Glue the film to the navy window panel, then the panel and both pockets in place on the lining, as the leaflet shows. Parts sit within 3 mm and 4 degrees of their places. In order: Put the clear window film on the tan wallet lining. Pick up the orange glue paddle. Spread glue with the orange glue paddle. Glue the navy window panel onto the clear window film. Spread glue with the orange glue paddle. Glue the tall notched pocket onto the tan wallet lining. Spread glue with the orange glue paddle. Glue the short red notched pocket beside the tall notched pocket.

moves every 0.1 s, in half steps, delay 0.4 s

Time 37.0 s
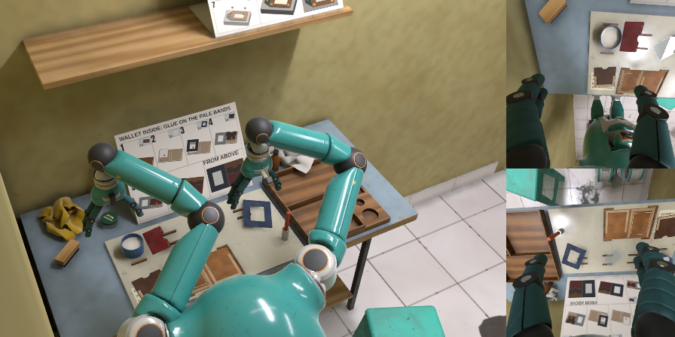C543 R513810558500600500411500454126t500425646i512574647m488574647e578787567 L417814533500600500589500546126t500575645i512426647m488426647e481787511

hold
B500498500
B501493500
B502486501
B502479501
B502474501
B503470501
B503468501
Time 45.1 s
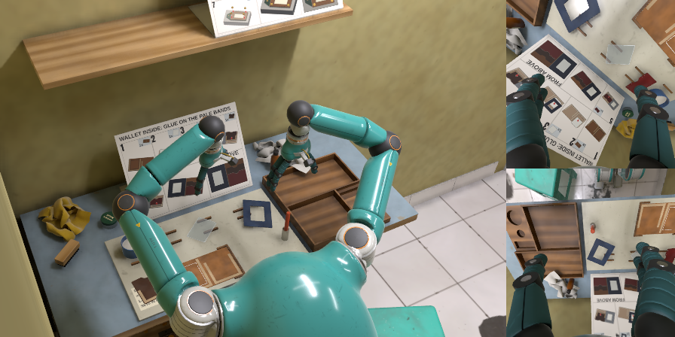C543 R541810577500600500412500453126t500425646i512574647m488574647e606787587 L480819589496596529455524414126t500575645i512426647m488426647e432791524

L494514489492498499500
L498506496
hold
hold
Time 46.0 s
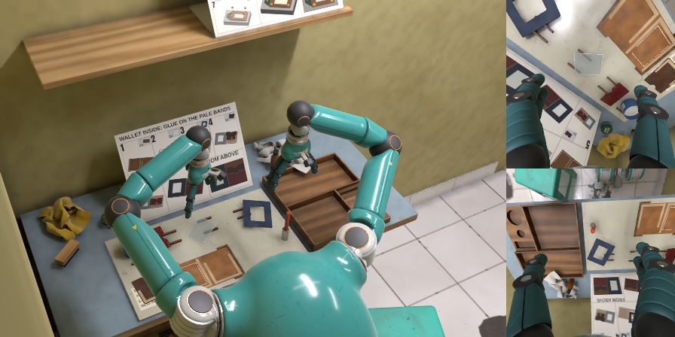C543 R541810577500600500412500453126t500425646i512574647m488574647e606787587 L472835578500600500459500409126t500575645i512426647m488426647e427793521

R497578494t500506500i500489500m500489500 L500580502506500487500t500494500i500511500m500511500e472544484
R497572494t500506500i500488500m500488500 L498574500507502489500t500495500i500511500m500511500
R499558494t500506500i500487500m500487500 L498562500505502491500t500494500i500511500m500511500
R501542494t500507500i500488500m500488500 L500544500503500494500t500493500i500504500m500504500
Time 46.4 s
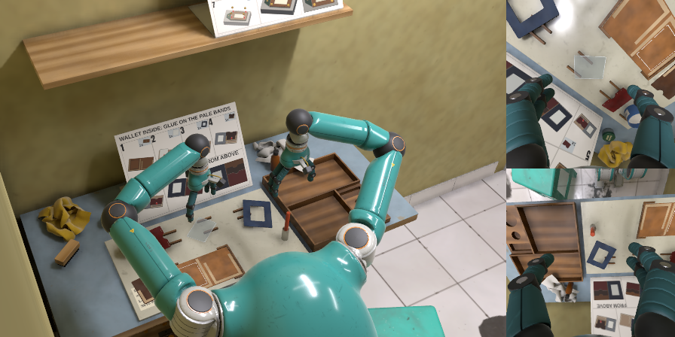C543 R541818576500600500412500453108t500437646i512562647m488562647e609788586 L473843578503600502459503409107t500563646i512438647m488438647e424798520

R499532496t500508500i500488500m500488500 L502528500t500492500i500504500m500504500
R500534498t500508500i500488500m500488500 L500514500t500492500i500502500m500502500
R502540500t500509500i500488500m500488500 Lt500501500i500504500m500504500
R502540500t500509500i500488500m500488500 L500500500t500501500i500502500m500502500
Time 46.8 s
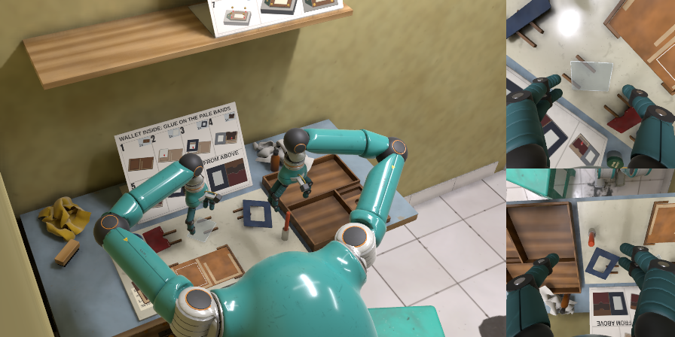C543 R540833574500600500412500453087t500445646i512548647m488548647e612793586 L473859578511599507459511410088t500556646i512451647m488451647e419807516

R500534500t500509500i500494500m500494500 Lt500501500i500500499m500500499
R500526500t500511500i500495500m500495500 Lt500495500i500503500m500503500
R500516500t500512500i500496500m500496500 Lt500496500i500499500m500499500
R500506500t500512500 Li500502500m500502500
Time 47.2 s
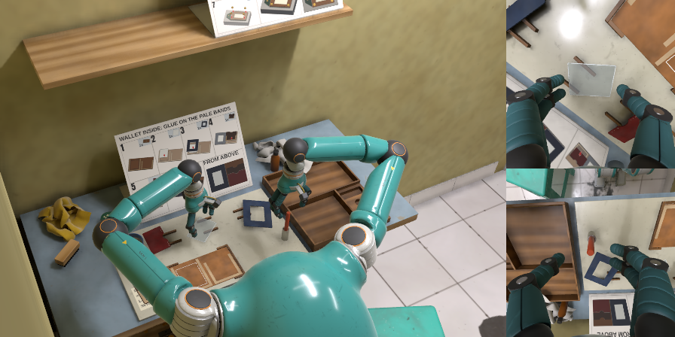C543 R540840574500600500412500453067t500452646i512536647m488536647e613796587 L473863578512599508459512410077t500548646i512454647m488454647e418810516

Rt500502500i500497500m500497500 Lt500499499i500499500m500499500
Rt500504499i500495499m500495499 Li500499500m500499500
Rt500502500i500499500m500499500
Rt500506499i500498499m500498499 L500502500
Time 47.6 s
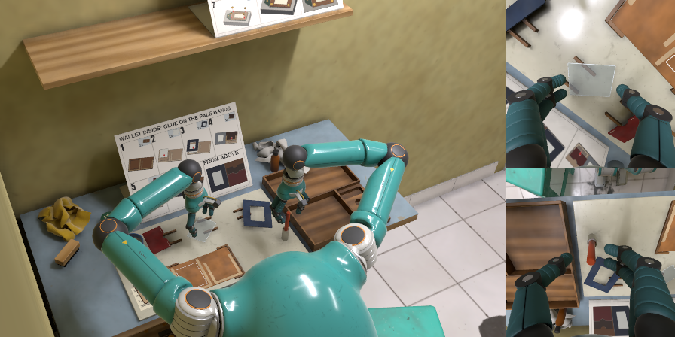C543 R540847574500600500412500453044t500466646i512527647m488527647e613798587 L473863578512599508459512410073t500547646i512457647m488457647e418810516

Rt500501500i500501500m500501500 L500514500
Rt500501500i500502500m500502500 L502528500
L502532502
L502530502
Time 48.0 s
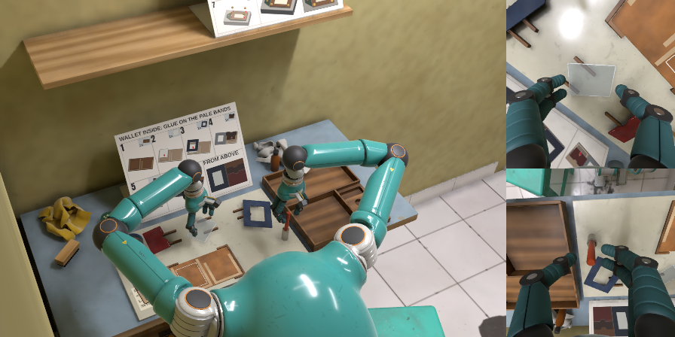C543 R540847574500600500412500453035t500471645i512523646m488523646e613798587 L473863578512599508459512410073t500546645i512456647m488456647e418810516

L502522502
L502512502
hold
hold
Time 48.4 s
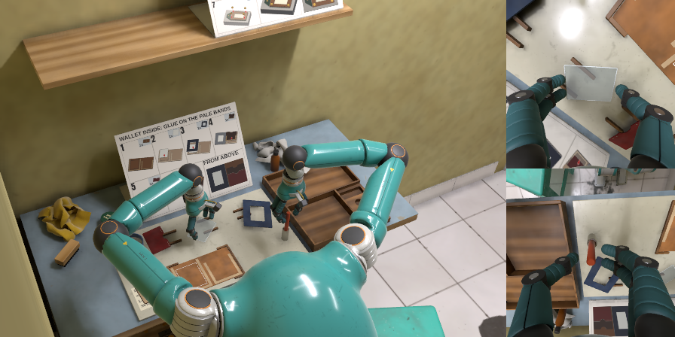C543 R540847574500600500412500453033t500474645i512524646m488524646e613798587 L473867578512599507459512410073t500546645i512456647m488456647e418813516

Rt500504500i500496500m500496500 Li500505500m500505500
hold
Rt500504500 L500504500
Rt500504500i500496500m500496500 Li500505500m500505500
Rt500504500i500496500m500496500 L500504500i500500499m500505500
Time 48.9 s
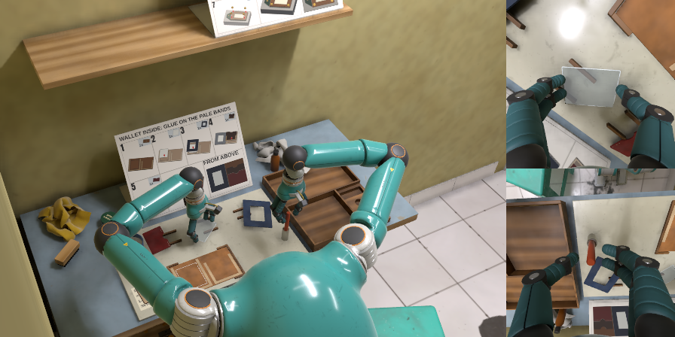C543 R540847574500600500412500453033t500474645i512525646m488525646e613798587 L473870579512599507459512410074t500547645i512456647m488456647e419814517

Rt500504500 Lm500505500
Rt500504500i500496500m500496500 Lt500496501i500502500m500502500
Rt500504500i500496500m500496500 Lt500492500i500505500m500504500
Rt500504500 Lt500488500i500509500m500507500
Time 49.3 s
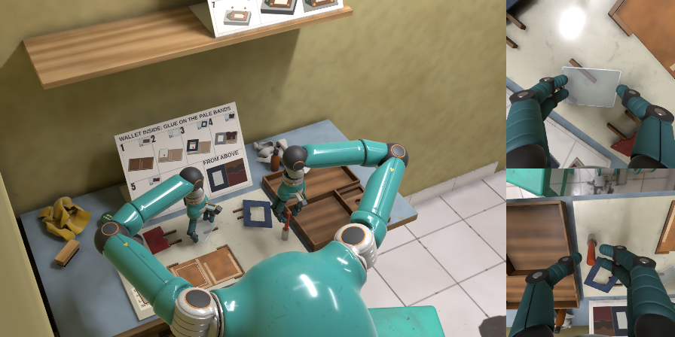C543 R540847574500600500412500453024t500479645i512520646m488520646e613798587 L474870579512599508459512410071t500547645i512459647m488459646e419814517

Rt500504500i500496500m500496500 Lm500508499
Rt500504500i500496500m500496500 Lt500488499i500509499m500509499
Rt500504500 Li500509499
Rt500499500i500501500m500501500
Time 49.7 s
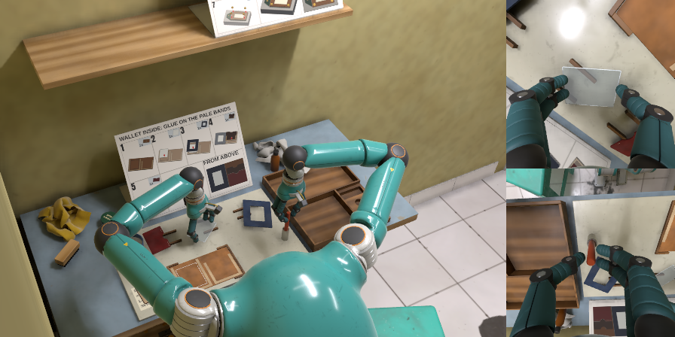C543 R540847574500600500412500453016t500483645i512516646m488516646e613798587 L473870579512599508459512410070t500547645i512459646m488460646e419814517

Rt500503498i500498499m500498499
Rt500506497i500496498m500495498
Rt500504499i500497500m500497500
Rm500497500
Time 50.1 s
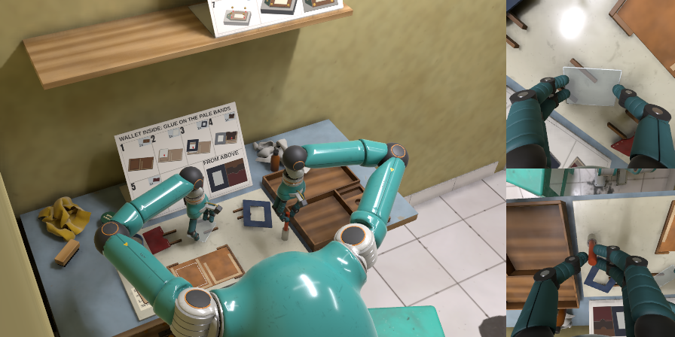C543 R540847574500600500412500453007t500488645i512512646m488512646e613798587 L474870579512599508459512410063t500542645i512461646m488461646e419814517

Rt500502500i500499500m500497499
Rt500503499i500498499m500496498
Rt500505498i500497499m500495498
R500498500i500498499
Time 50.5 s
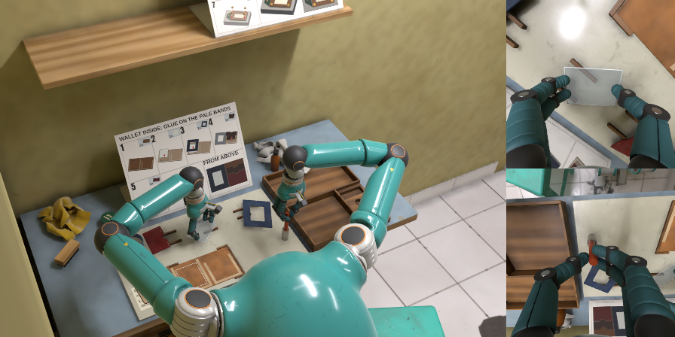C543 R540847574500600500412500453004t500490644i512510646m488512646e613798587 L474870579512599508459512410060t500540645i512462646m488463646e419814517

R500492500i500497499
R500482502
R498472502 L500502498
R500464500 L500500498
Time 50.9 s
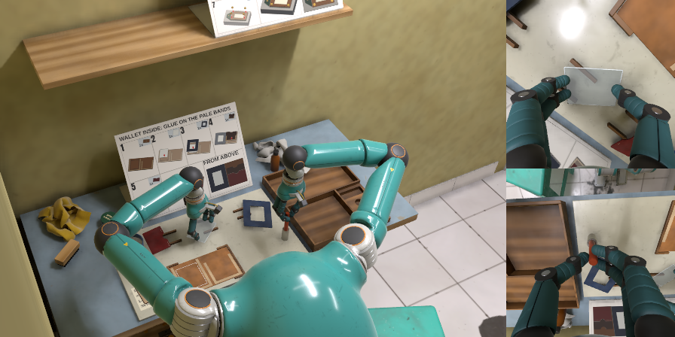C543 R540847574500600500412500453003t500490644i512509646m488511646e613798587 L474870579512599508459512410060t500540645i512462646m488463646e419814517

R500454500e496478497 L500498500
R500452500e498478496 L500494500
R500456500e494480497 L500490500
R500470500e494488499 L500486500
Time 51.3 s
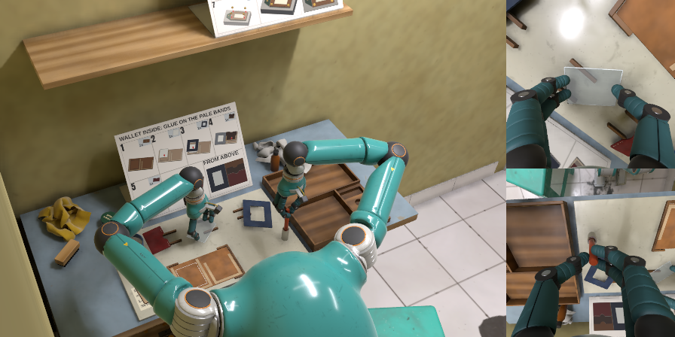C543 R540843574500600500412500453002t500490644i512509645m488511646e613797587 L474870579512599508459512410060t500540645i512462646m488463646e419814517

R500486500 L500482500
R500498500 L500480500
L500476500t500496500i500504500m500500501e500478498
L499474492498494500500t500497500e498478496
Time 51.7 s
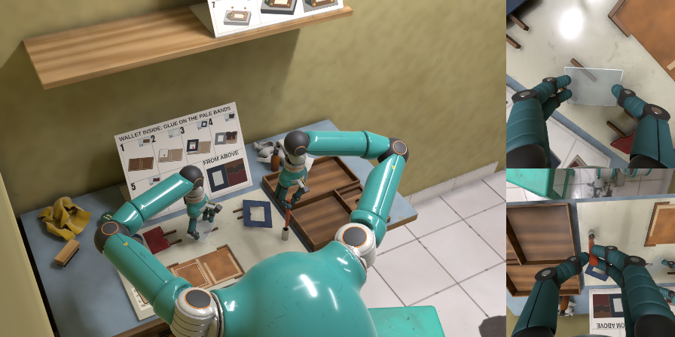C543 R540833574500600500412500453002t500490644i512509645m488511646e612793586 L474868579512599507459512410058t500540645i512464646m488464646e419814517

L497478476496484502500t500498500i500503500m500499501
L494482454494472503500m500498500
L492480437494462503500t500499500
L490488421492454503500i500503500
